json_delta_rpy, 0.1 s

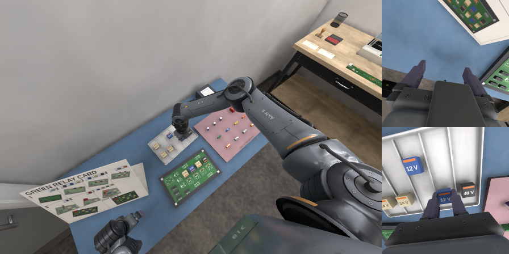R 501 -201 900, 1 0 -100, 10 -99 0, 30. L 275 250 960, 0 0 -100, 17 -99 0, 94. Base. Camera 209 -38 1739, 34 -27 -90, -61 -79 0

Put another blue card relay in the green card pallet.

{"right": {"position": {"x": -8.7, "y": 1.2, "z": 15.7}, "rotation": {"roll": -0.4, "pitch": 0.1, "yaw": -0.4}, "grip": 0.22}}
